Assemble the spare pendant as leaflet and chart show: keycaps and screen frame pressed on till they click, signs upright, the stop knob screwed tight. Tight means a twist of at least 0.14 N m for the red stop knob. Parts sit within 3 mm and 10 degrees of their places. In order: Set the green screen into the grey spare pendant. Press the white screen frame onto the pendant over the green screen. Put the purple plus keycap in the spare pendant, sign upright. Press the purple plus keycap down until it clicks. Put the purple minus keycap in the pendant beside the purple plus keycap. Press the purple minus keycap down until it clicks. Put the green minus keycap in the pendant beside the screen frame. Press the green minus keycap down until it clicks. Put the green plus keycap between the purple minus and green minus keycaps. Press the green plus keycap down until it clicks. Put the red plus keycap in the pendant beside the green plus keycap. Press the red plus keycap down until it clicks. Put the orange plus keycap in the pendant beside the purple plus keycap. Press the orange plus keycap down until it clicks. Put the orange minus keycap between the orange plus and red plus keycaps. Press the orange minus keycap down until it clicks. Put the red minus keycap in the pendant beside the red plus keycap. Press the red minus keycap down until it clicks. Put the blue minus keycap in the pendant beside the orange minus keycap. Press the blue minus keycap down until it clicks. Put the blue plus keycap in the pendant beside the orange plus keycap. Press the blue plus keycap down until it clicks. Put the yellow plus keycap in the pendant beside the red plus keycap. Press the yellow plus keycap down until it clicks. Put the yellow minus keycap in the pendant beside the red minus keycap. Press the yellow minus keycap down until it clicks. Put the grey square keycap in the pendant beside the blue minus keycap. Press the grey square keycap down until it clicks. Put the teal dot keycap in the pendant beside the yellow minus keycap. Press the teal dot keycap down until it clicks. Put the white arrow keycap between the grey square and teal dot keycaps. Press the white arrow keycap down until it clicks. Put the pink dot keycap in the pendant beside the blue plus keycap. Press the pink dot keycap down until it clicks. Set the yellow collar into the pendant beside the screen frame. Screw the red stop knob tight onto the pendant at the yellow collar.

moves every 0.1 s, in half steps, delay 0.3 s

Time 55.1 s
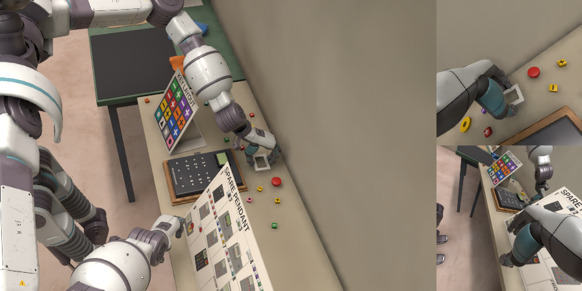C547 R466799428502600507536493593070t521513653i530603655m506604655e422681314 L545815527502600500402502482049t521477653i530408655m506407655e456702600

L421418495500496500500e474450547
L395436492500492502500t502474494i500517496m501510497e467468547
L378472492501492502500t502472494i500518496e467494541
L382498493501492502500e469510531
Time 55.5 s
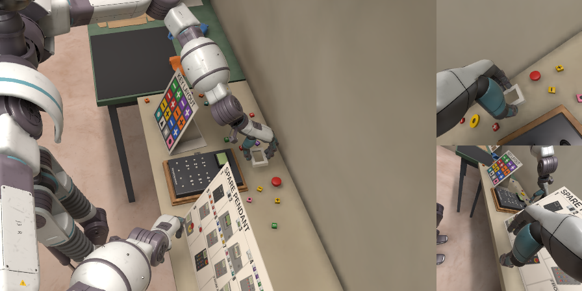C547 R466799428502600507536493593070t521513653i530603655m506604655e422681314 L541805527502600500402502481050t522477653i530407655m505407655e454696605

L405528493500494502500t502469493i499519496e477524517
L434544494500496502500m500511497
L466538498
L488524499501498502500
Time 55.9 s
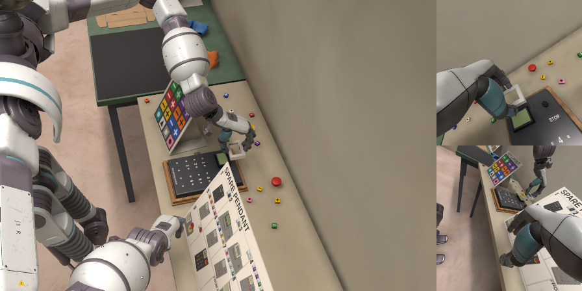C547 R466799428502600507536493593070t521513653i530603655m506604655e422681314 L515797525503600500403503475049t522478653i530408655m506407654e446694614

hold
hold
hold
hold
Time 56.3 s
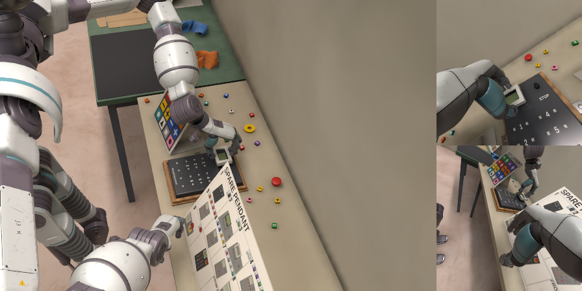C547 R466799428502600507536493593070t521513653i530603655m506604655e422681314 L509804524502600500404502473049t522478653i529408655m505408654e446698614

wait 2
L499506496
L500510492500502500500
L500512494
L502508500
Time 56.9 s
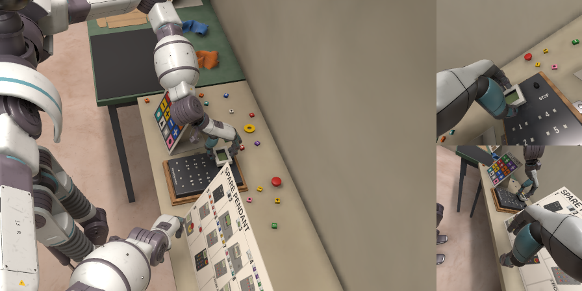C547 R466799428502600507536493593070t521513653i530603655m506604655e422681314 L509804524502600500404502473049t522478653i529408655m505408654e446698614

L501506502
L503506503
L501506502
L500508502
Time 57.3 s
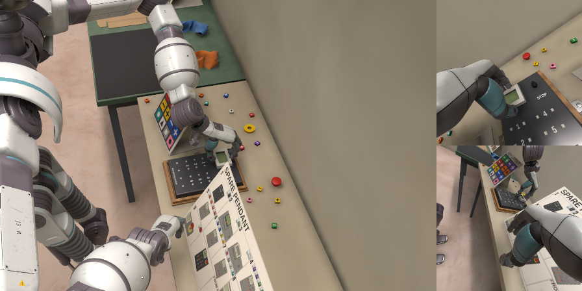C547 R466799428502600507536493593070t521513653i530603655m506604655e422681314 L509806523502600501403502474049t522478653i529408655m505408654e446700613

hold
hold
L500500500
hold
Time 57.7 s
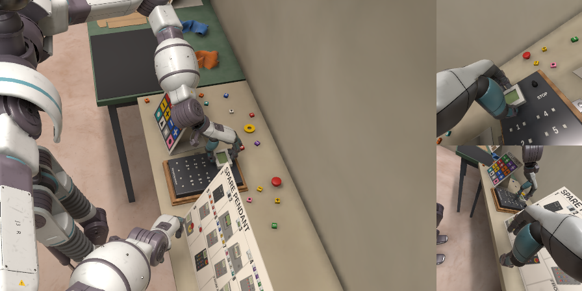C547 R466799428502600507536493593070t521513653i530603655m506604655e422681314 L509807524502600500403502474049t522478653i529408655m505408654e446701613

hold
L500504500
L500506500
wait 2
L500508500e505500497
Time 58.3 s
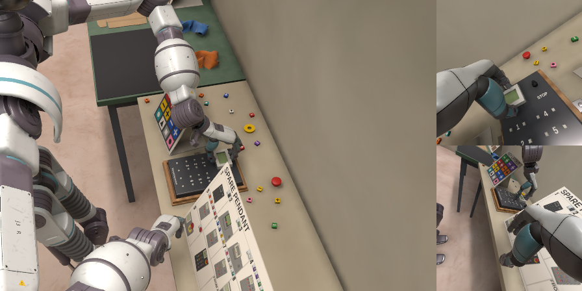C547 R466799428502600507536493593070t521513653i530603655m506604655e422681314 L509807524502600500403502474049t522478653i529408655m505408654e446701613

L500514500e505502497
L500516500
L500520500
L500524500t501468492i501520495
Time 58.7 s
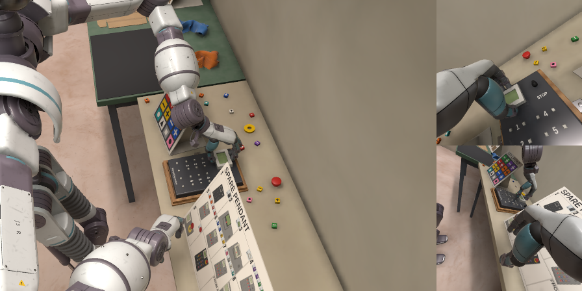C547 R465799428502600507536493593070t521513653i530603655m506604655e423681314 L510808524502600500403502474049t521478653i529408655m505408654e446700613

L500526502t503468492
L500528502t503467492i500521495
L498532501t503464490i500523495m501512497
Lt504461489i500524494m501513497
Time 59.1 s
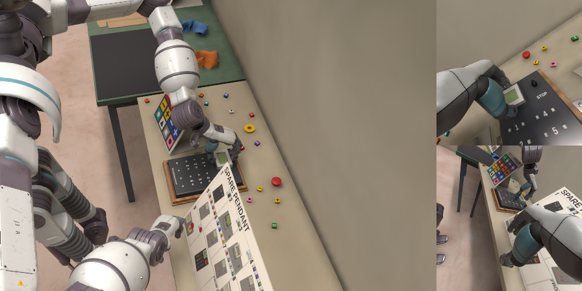C547 R465799428502600507536493593070t521513653i530603655m506604655e423681314 L510808524502600500403502474049t521478653i530409654m505408654e446701612

L498528501t504460489
L498514501
L498500500e500496502
L500498500t503462490e500494500
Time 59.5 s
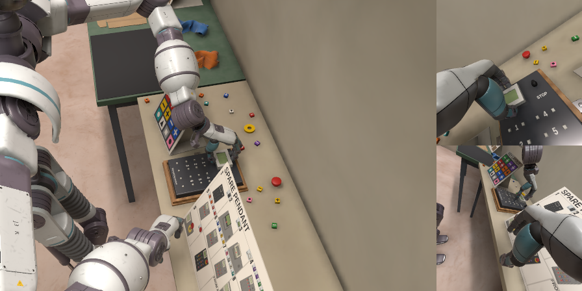C547 R465800428502600507536493593070t521513653i530603655m506604655e423681315 L510809524502600500403502474049t521478653i530409654m506408654e446701612

L500498500t503464491i499523495m500512497e500494500
Lt503466491i499521495m500511497
Lt502468493i499520496m500510498
Lt501477495i500515497m500508498
